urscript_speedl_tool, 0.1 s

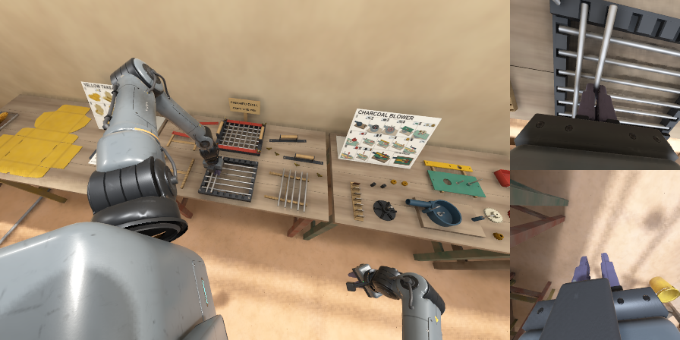R 414 835 -39, 0 100 0, 37 -1 -93, 24. L -212 835 465, 0 100 0, 98 0 -18, 9. Base. Head 68 60. Camera 1709, 0 87 50, 100 0 0

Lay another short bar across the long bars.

speedl(in_tool([0.000, 0.000, 0.000, 0.00, 0.00, 0.00]), a=5) # right
rq_move(190) # right
speedl(in_tool([-0.003, -0.001, 0.005, 0.00, 0.00, 0.00]), a=5) # left
rq_move(255) # left
set_base([0.000, 0.000, 0.00])
set_head([0.00, 0.00])
